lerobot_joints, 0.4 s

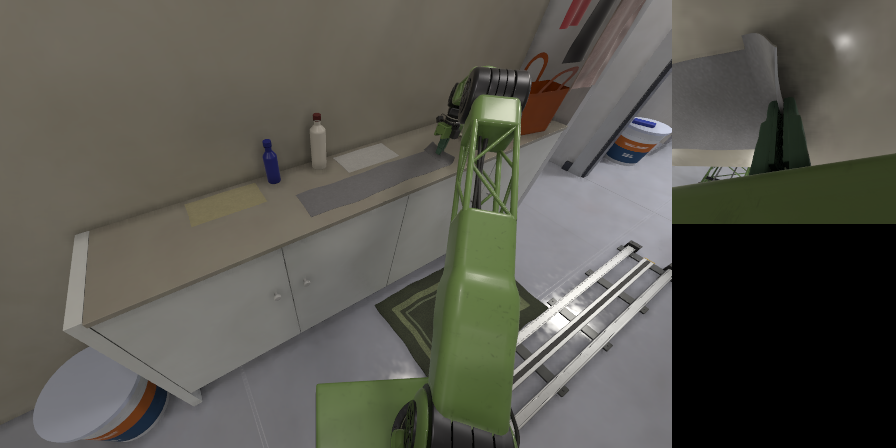R joints 19 61 54 7 72 -49, 1045 -313 7, -8 15 -99, 46 -87 -17, 3. Torso joints 569. Base. Camera 20 191 647, 70 -4 -72, -5 -100 0
{"j1.pos": 19.2, "j2.pos": 61.0, "j3.pos": 54.1, "j4.pos": 7.1, "j5.pos": 72.0, "j6.pos": -49.5, "grip.pos": 3, "t1.pos": 569.2, "forward.pos": 0.0, "left.pos": 0.0, "turn_left.pos": 0.0}

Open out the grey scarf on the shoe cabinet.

{"j1.pos": 19.2, "j2.pos": 61.0, "j3.pos": 54.2, "j4.pos": 7.1, "j5.pos": 72.0, "j6.pos": -49.5, "grip.pos": 51, "t1.pos": 569.1, "forward.pos": 0.0, "left.pos": 0.0, "turn_left.pos": 0.0}
